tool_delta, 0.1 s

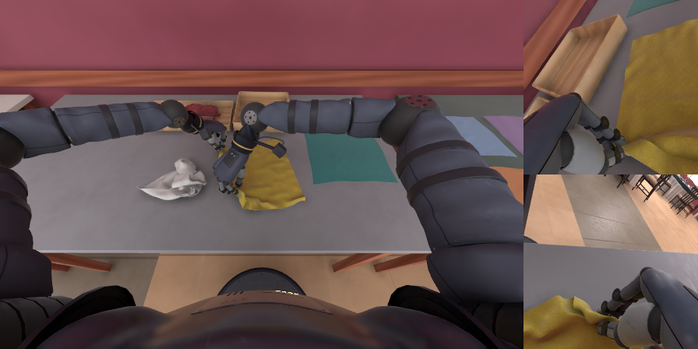R -82 460 274, -1 100 -2, -71 -2 -71, 0, tips 14 37 126, 25 50 126, 6 53 127, -10 43 56, -22 42 51. L -158 481 474, 0 100 0, -64 0 -77, 0, tips 16 -36 125, 24 -48 125, 6 -48 124, -11 -43 56, -22 -42 51. Base. Head 0 54. Camera 521, 0 81 58, 100 0 0

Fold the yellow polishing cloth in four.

R500503504t502516495i497492497m500494497r500500500l500500500 L500500500t500487496i498505498m500504498r500500500l500500500 B500500500
